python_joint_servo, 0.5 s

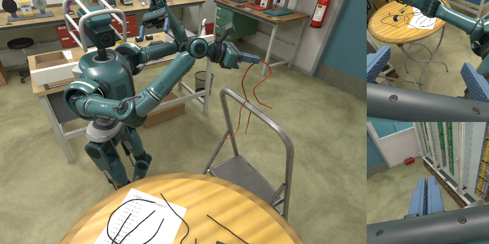R joints 105 24 -58 63 -116 57 16, 697 -121 636, 90 38 -24, 39 -92 2, 3. L joints 96 34 -19 119 -67 87 4, 262 66 616, 19 -89 -41, -94 -4 -34, 110. Torso joints 481. Camera 649 -896 974, -19 74 -64, 97 26 1
right.servo_j([1.840, 0.419, -1.016, 1.108, -2.031, 0.989, 0.287])
right.gripper.move(0.003)
left.servo_j([1.676, 0.589, -0.327, 2.079, -1.161, 1.516, 0.067])
left.gripper.move(0.110)
torso.move(0.481)

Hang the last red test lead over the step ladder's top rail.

right.servo_j([1.724, 0.474, -1.033, 1.160, -1.918, 1.043, 0.170])
right.gripper.move(0.000)
